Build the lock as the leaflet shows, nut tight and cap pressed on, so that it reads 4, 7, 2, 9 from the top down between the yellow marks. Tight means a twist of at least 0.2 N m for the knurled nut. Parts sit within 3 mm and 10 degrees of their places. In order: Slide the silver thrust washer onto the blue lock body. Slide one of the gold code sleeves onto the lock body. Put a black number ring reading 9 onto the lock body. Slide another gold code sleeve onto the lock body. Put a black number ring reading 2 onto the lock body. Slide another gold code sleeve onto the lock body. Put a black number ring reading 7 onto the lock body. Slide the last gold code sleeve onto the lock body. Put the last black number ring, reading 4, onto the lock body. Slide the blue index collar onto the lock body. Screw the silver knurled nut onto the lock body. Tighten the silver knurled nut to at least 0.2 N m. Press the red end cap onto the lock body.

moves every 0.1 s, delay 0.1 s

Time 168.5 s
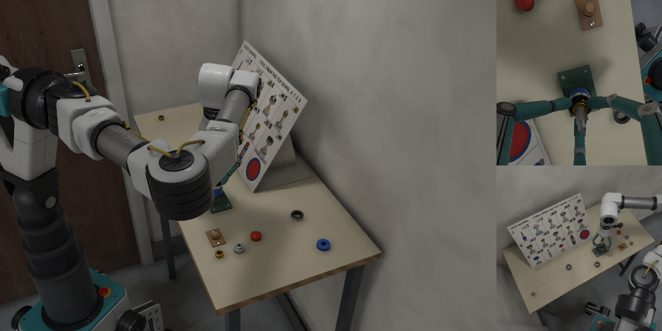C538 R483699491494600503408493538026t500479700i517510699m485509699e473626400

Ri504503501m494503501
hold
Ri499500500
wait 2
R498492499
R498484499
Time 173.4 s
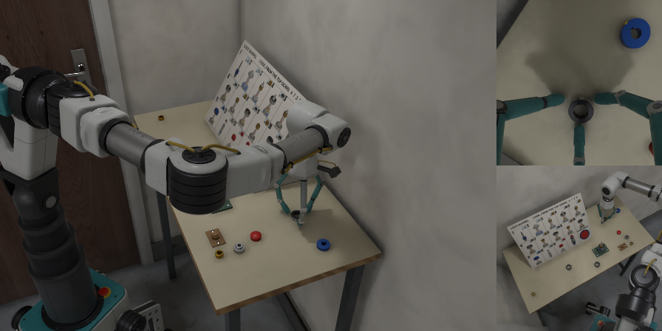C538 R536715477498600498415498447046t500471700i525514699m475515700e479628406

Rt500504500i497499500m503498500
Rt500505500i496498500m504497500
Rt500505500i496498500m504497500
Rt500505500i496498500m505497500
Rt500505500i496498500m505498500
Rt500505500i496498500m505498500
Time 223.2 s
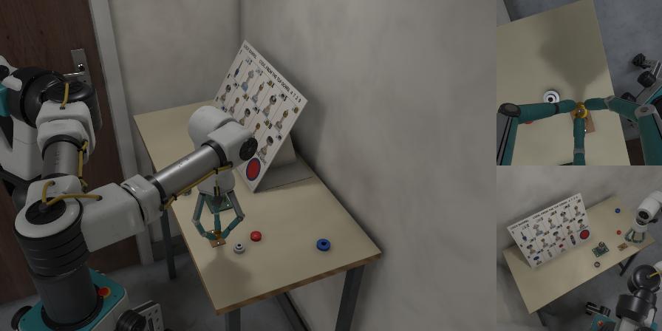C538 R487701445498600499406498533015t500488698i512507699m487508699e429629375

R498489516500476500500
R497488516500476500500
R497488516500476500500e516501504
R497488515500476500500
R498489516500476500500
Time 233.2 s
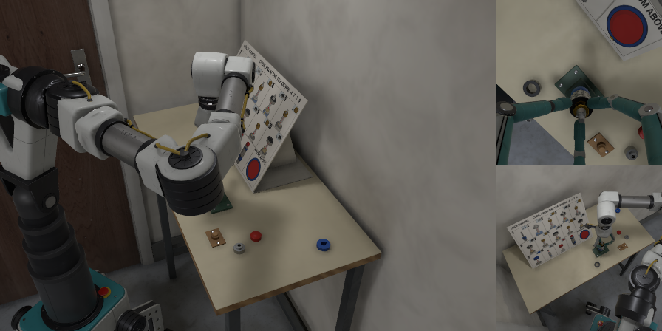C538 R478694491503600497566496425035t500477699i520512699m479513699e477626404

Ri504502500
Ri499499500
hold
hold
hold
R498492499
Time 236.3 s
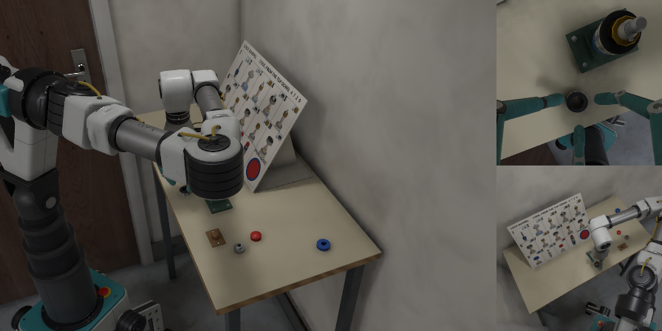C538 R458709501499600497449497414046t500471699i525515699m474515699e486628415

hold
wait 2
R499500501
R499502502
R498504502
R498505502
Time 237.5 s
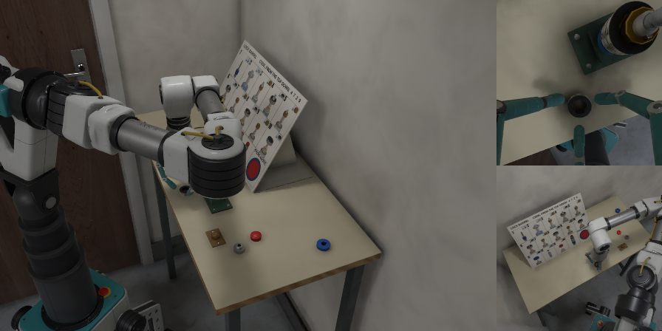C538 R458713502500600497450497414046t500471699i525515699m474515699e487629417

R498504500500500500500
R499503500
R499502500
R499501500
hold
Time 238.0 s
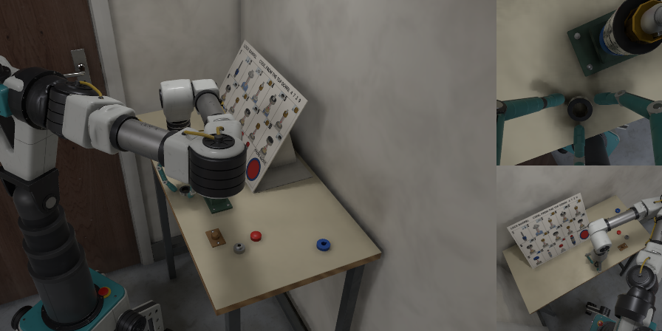C538 R458715502500600497450498414046t500471699i525515699m474515699e487629417

hold
Rt500501500i499499500m501500500
Rt500504500i496498500m504498500
hold
Rt500504500i496498500m504498500
Rt500504500i497498500m504498500
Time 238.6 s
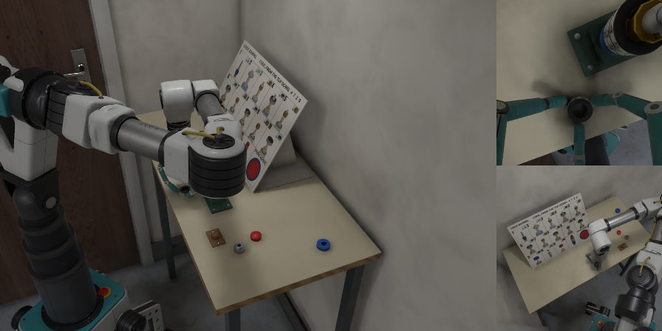C538 R458715502500600497450498414037t500475699i521513699m478513699e487629417

Rt500504500i497498500m503498500
Rt500504500i497498500m503498500
Rt500504500i496498500m499500500
Rt500501500i499500500m501499500
Rt500506498i492495497m509495497
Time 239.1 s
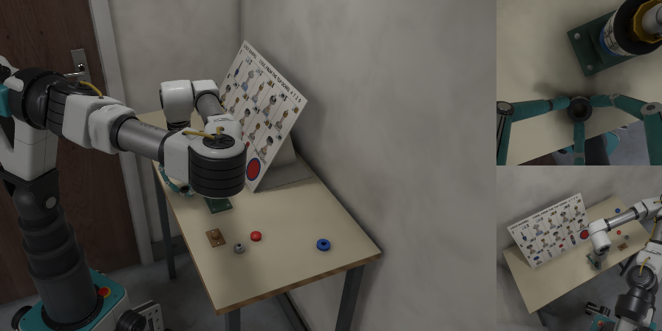C538 R458715502500600497450498414031t500479699i519511700m480512699e487629417

Rt500509497i487492495m516491495
Rt500509497m515492495
Ri487493496
Rt500509497i486493495
hold
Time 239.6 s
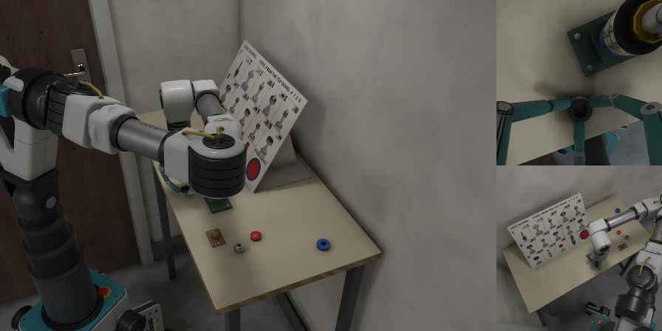C538 R458715502500600497450498414028t500481699i518510699m482511699e487629417

R498497500t500509497i485493495m515492495
R498493500t500510497
R498486500i484492495m516492495
R498477501
R498470501m517491494
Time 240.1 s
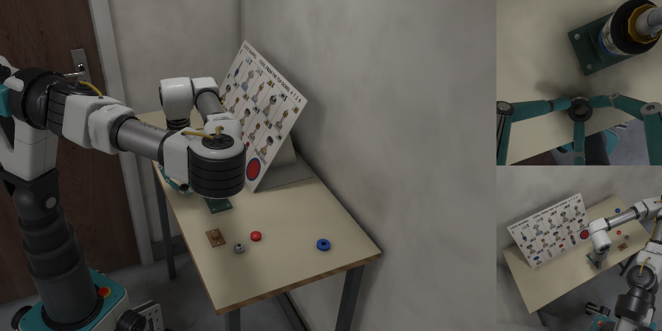C538 R458712502500600498450498414028t500481698i518510699m481511699e487628416

R500464500i483491494
R501463499499498500500t500511497m518491494e496499493
R503466498499491500500
R503470498500484500500t500512496i481491493m519490493
R504474498500479500500
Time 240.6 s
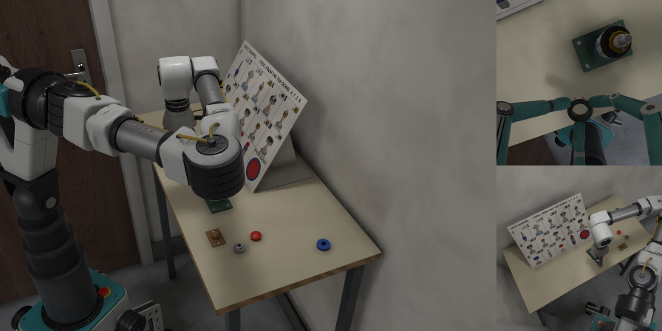C538 R459699502500600497455498411028t500481698i518510699m482511699e486628415

R504475498500477500500
R505476497499476500500m520490493
R506476497499476500500
R507477496499476500500
R508479495500476500500
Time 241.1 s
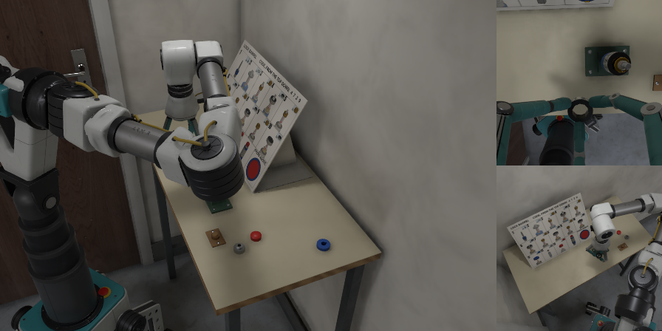C538 R461688500501600497491497400027t500482698i518511699m482511699e485627414

R511482494500476500500e492501488
R515486493500476500500
R517490493500476500500
R519494492499476500500
R520495491499477500500
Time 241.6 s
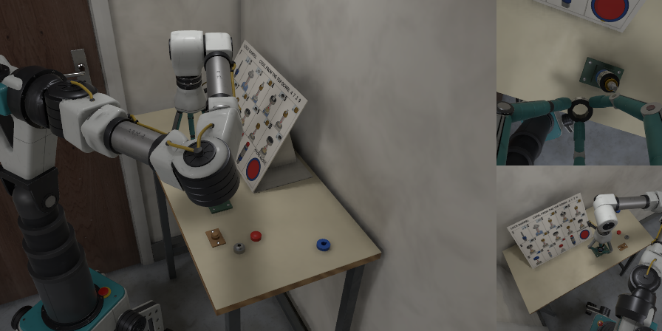C538 R466682497501600498523497403027t500482698i518511699m482511699e483627411

R520496491500477500500
R520498490500476500500
R519499491500477500500
R516501492500478500500
R512502494500482499500
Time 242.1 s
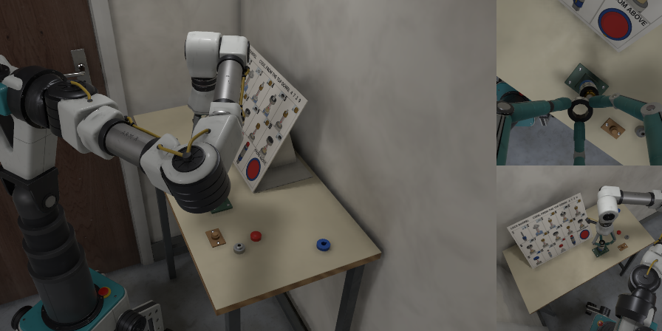C538 R476682492502600498557497418027t500482698i518511699m482511699e478627405

R507504496500487499500
R502504498
R500503500500497500500t500511498i480491493m521491493
hold
R498499500
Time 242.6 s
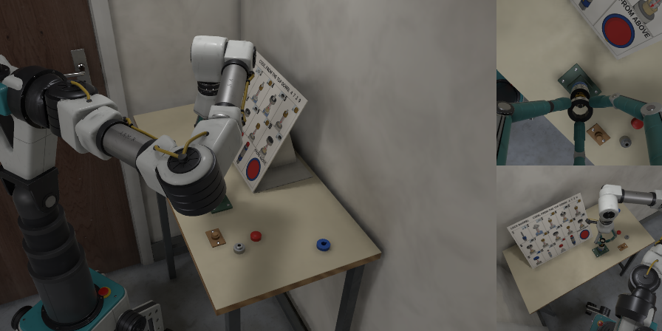C538 R478684491502600498566497425028t500482698i518511699m482511699e477626404

hold
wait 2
R498500500
R498501500
R498503500
R499504500
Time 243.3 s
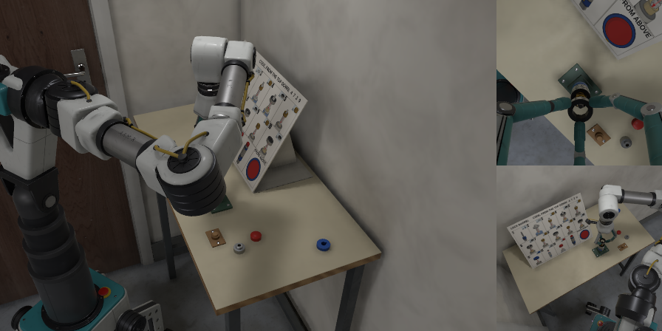C538 R477684491502600498566497425028t500482699i518511699m482511699e477626404

R499505500
R499506500
R499506500
R499507499i479492493
R499506500
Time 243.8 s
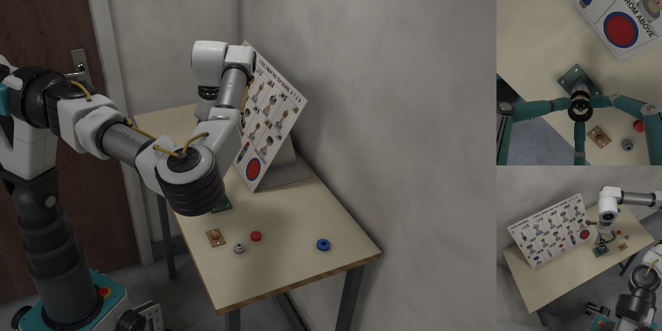C538 R478687491502600498566497425028t500482699i518511699m482511699e477626403

R498505500
R498504500
R498503499
hold
R499500500
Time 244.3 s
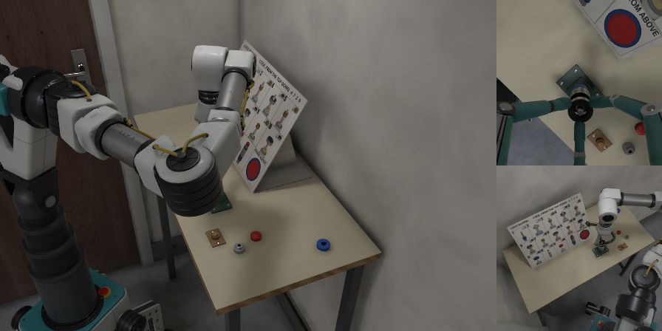C538 R478690491502600498566497425028t500482699i518511699m482511699e476626403

hold
hold
R498499500
hold
R498499500500499501500
hold
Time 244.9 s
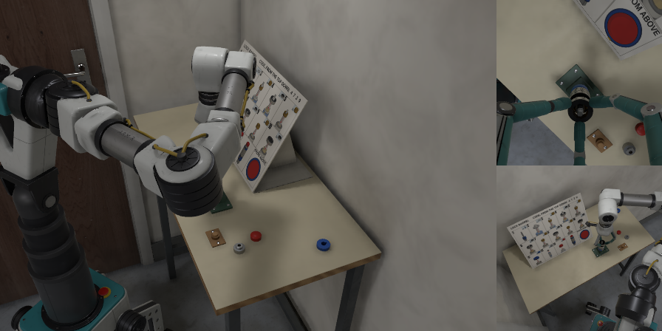C538 R478690491502600498566497425028t500482699i518511699m482511699e476626403

R498499500500499500500
hold
hold
R498499500
R499500500
hold
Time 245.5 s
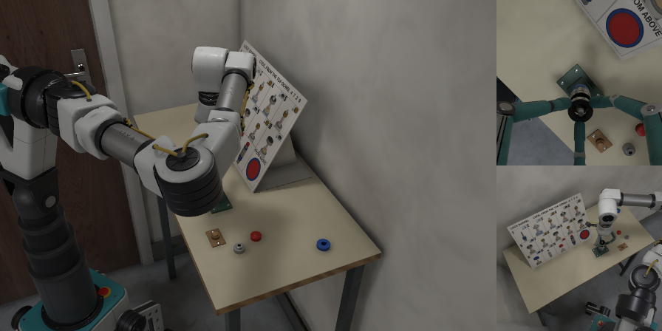C538 R478690491502600498567497426028t500482699i518511699m482511699e476626403

R498501500
R498501500
R498502500i480492493m521492492
R498502500
R498503500
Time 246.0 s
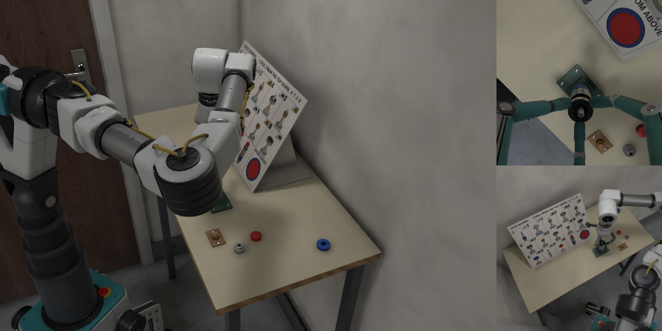C538 R477691491502600498567497426028t500482699i518511699m482511699e476626403

R499503500
R499503500
hold
R498501500
R498501500
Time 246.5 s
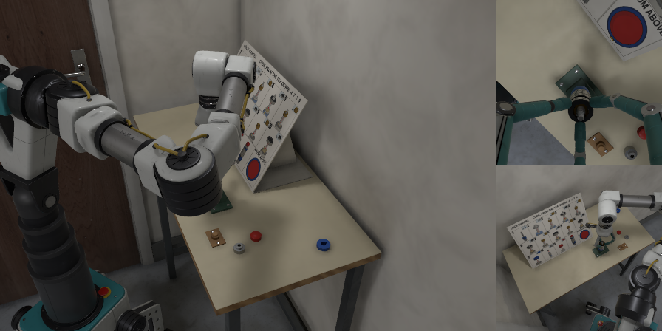C538 R478693491502600498567497426028t500482699i518511699m482512699e476626403

hold
hold
hold
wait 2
R498500500
hold
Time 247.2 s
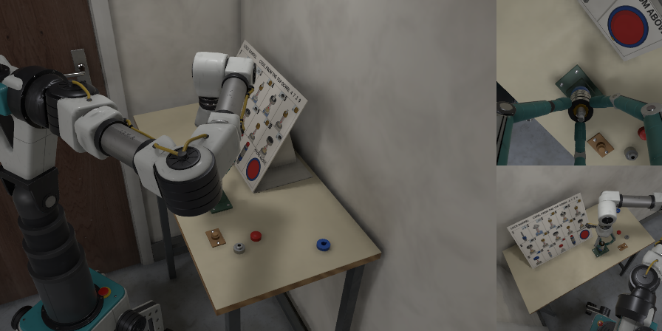C538 R477693491502600498567497426028t500482699i518511699m482512699e476626403

R498500499
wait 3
Rt500505498i488496497m511495497
Rt500501500i499500500m501499500
Rt500499500i501500500m499500500
Rt500498500i501501500m499501500
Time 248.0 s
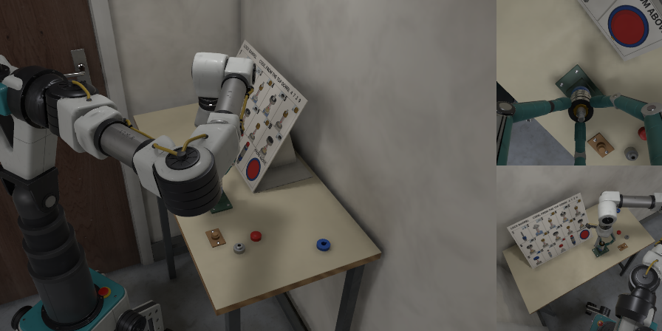C538 R477693491502600498567497426030t500481699i520512699m481512699e476626402

Rt500498500i501501500m499501500
R499499500t500498500i501501500m498501500
Rt500493500i505503500m495502500
Ri504502500m496501500
Ri502501500
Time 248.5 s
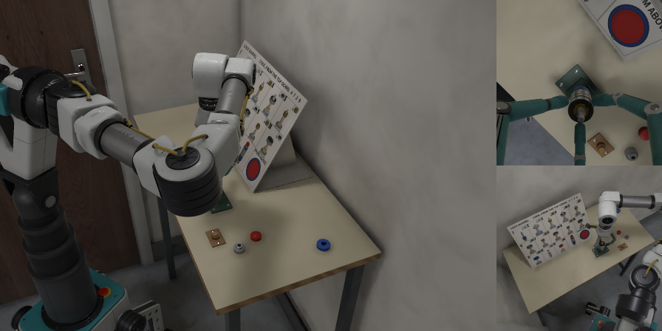C538 R477694491502600498567497426040t500475699i523514699m477514699e476626402

Rt500498500
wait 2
R498492500
R499484500
R502471498e499503499
R508464495
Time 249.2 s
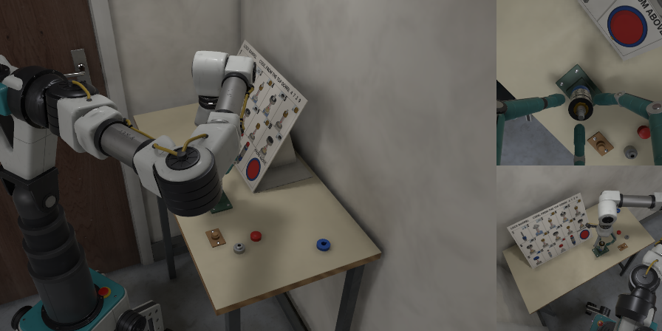C538 R477692491502600498567497426043t500472699i524515699m476514699e476626403

R520469487500502500500
R534480479500506500500
R543492473500508500500
R547501470500509500500e483499485
R547508469500509499500
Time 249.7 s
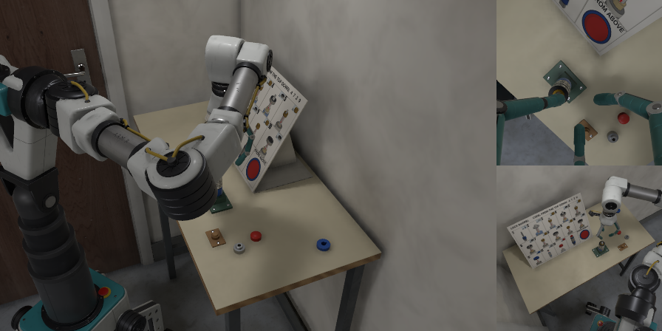C538 R488682485501600498563498422043t500472699i524515699m476514699e473625400

R547511468500509499500
R547513468499509499500
R548513470500509499500t500499500i501500500m498500500e495500496
R549513470500509499500
R549513470500509499500
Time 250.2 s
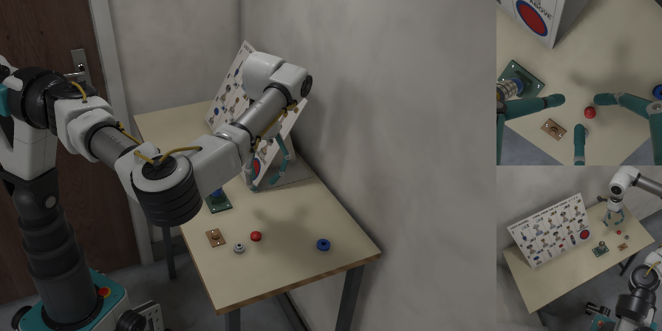C538 R511687471501600498551498414044t500471699i525515699m475514699e468625395

R548513469499509498500
R548512469499509498500e506502505
R548511469500510499500
R547512470500509499500
R545516471500508499500
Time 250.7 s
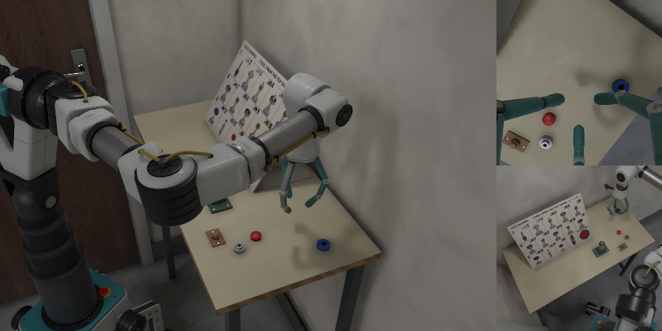C538 R531692460501600498540498408045t500471699i525515699m474514699e469625397

R541521474500506498500
R528529481e510507509
R515535489
R505531495
R500522498
